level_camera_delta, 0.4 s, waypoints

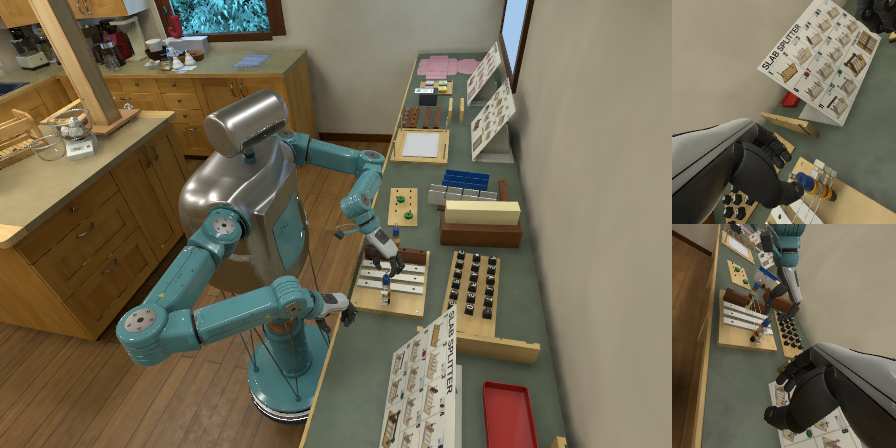R -76 819 599, 0 100 0, 86 0 50, 33, tips 15 23 124, 22 70 125, 4 71 125. L 71 853 810, 2 100 0, -78 1 62, 31, tips 15 -23 124, 21 -70 125, 4 -70 125. Base. Camera 1893, -6 63 77, 100 9 0

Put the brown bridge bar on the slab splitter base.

R500501500500500500499t500500500i500499501m500500500 L519453525500492500499t500501500i500499500m500499500
